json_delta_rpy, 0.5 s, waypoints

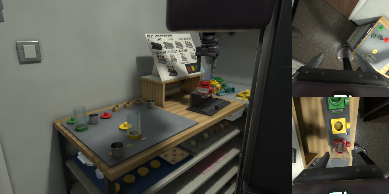R 86 -610 235, -1 -1 -100, -93 37 0, 72. L 519 200 459, 0 0 -100, 0 -100 0, 110. Base. Camera 27 487 411, 33 -90 -30, -94 -34 -1

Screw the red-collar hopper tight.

{"right": {"position": {"x": 0.3, "y": 1.4, "z": -1.8}, "rotation": {"roll": 0.8, "pitch": -0.3, "yaw": 0.0}, "grip": 0.43}, "left": {"position": {"x": 0.9, "y": 1.9, "z": -0.9}, "rotation": {"roll": -0.1, "pitch": 0.1, "yaw": 0.0}}, "base": {"forward": 0.1, "left": 0.0, "turn_left": 0.0}}
